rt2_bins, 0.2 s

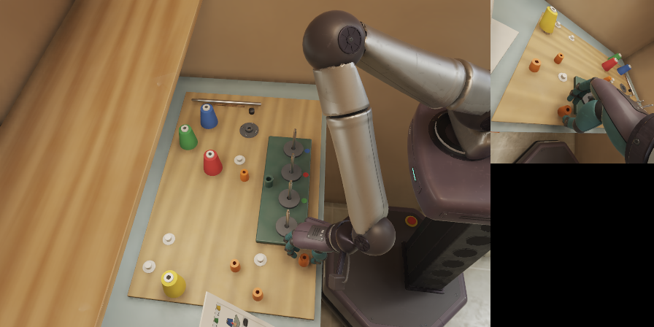R 371 234 854, 0 0 -100, 94 -34 0, 32, tips 15 24 124, 24 70 125, 6 70 125, -10 40 66, -21 39 59. Base. Camera 420 578 1758, 11 -54 -83, -99 -13 -5

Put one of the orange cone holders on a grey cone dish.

0 128 128 117 128 128 128 171 128 128 128 128 128 128 128 128 128 128 128 128 128 128 128 128 128 128
